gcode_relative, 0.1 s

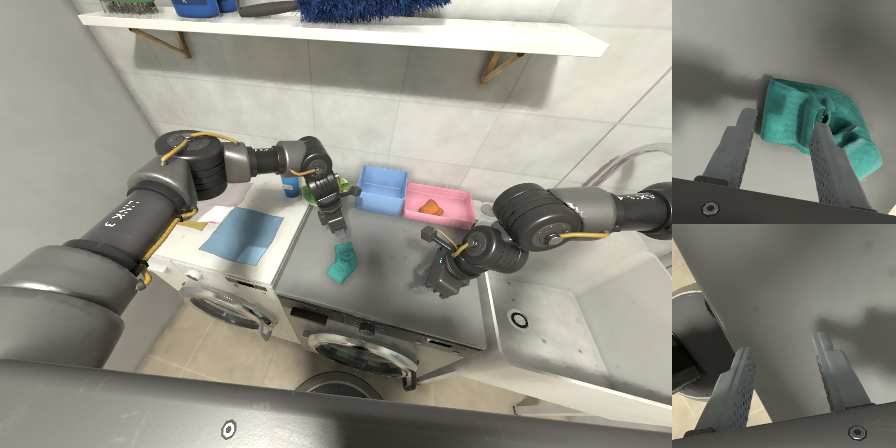R 397 -181 426, 15 31 -94, 90 -43 0, 44. L 565 24 373, -5 -29 -96, -95 -27 13, 41. Base. Head 5 50. Camera 127 7 947, 64 6 -77, 9 -100 0

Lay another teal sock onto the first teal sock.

T2 G91 G1 X0.0 Y0.0 Z0.0 A0.0 B0.0 C0.0 S37.5
